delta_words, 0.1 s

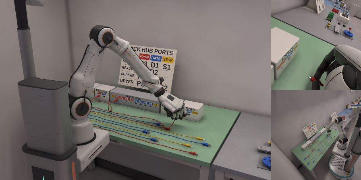R 236 786 1616, 12 97 21, 86 0 -50, 0, tips 24 54 153, 26 80 155, 9 64 89, -14 61 79, -31 60 72. Base. Camera 831, 0 35 94, 100 1 0

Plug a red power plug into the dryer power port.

R right 13 down 6 away 21 tipnear 6 cw 1 tipleft 3t504520490i505479487m500500500r500500499l501500500 B500500500
